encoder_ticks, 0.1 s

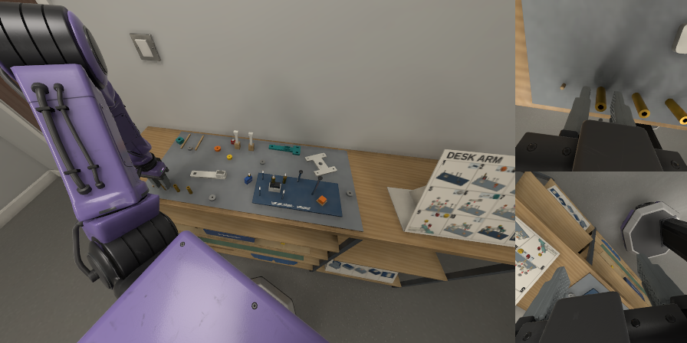R joints 161 73 45 116 69 131 -93, 391 -335 301, 0 0 -100, -99 10 0, 94. L joints 156 29 -60 119 25 -30 -47, 223 575 39, 0 0 -100, 41 -91 0, 30. Torso joints 705. Base. Head 34 52. Camera 113 42 615, 52 34 -78, 56 -83 0
3883,2874,2559,3369,2830,3542,990,94,3823,2375,1369,3402,2329,1705,1510,30,705,0,0,2048,2432,2636

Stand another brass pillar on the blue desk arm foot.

3883,2874,2559,3369,2830,3542,990,94,3824,2373,1369,3402,2330,1703,1511,0,705,0,0,2048,2432,2635
